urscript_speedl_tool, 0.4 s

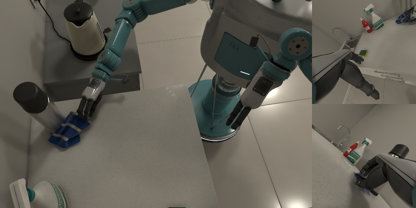R -229 805 334, -28 71 -65, -29 -70 -65, 22, tips 15 28 124, 21 65 126, 4 65 125. L 262 615 282, 0 100 0, 57 0 82, 96, tips 15 12 123, 21 -106 124, 4 -106 125. Camera 1749, 2 90 43, 100 -3 0

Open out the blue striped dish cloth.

speedl(in_tool([-0.010, 0.035, 0.048, 0.00, 0.01, -0.01]), a=5) # right
rq_move(198) # right
set_thumb([0.000, 0.000, 0.000]) # right
set_index([0.000, 0.000, 0.000]) # right
set_middle([0.000, 0.000, 0.000]) # right
speedl(in_tool([0.000, 0.000, 0.000, 0.00, 0.00, 0.00]), a=5) # left
rq_move(0) # left
set_thumb([0.000, 0.000, 0.000]) # left
set_index([0.000, 0.000, 0.000]) # left
set_middle([0.000, 0.000, 0.000]) # left
